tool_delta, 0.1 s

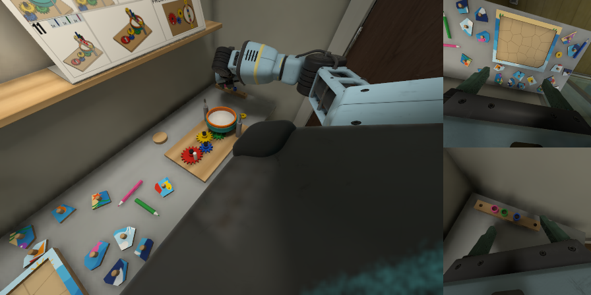R 56 410 709, 24 76 60, 97 -23 -10, 92. L -435 238 -72, 0 100 0, -58 0 -82, 110. Base. Head -55 52. Camera 1242, 0 78 62, 100 0 0

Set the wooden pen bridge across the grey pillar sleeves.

R497497505486493504500 L500500500 B500500500
